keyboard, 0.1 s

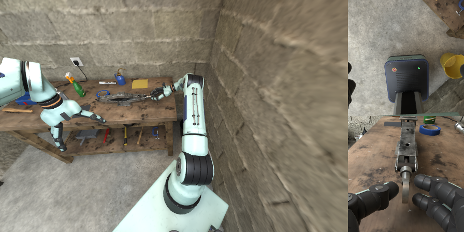R -184 667 812, -92 39 -7, -8 0 100, 20, tips 0 -22 176, 15 21 177, -15 21 177. L -416 455 300, 0 100 0, 65 0 76, 152, tips 0 92 177, 15 -91 178, -15 -91 178. Camera 725, 0 75 66, 100 0 0

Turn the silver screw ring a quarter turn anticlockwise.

R> x5 thumb 0 2 1 index 0 -2 1 middle 0 -2 1
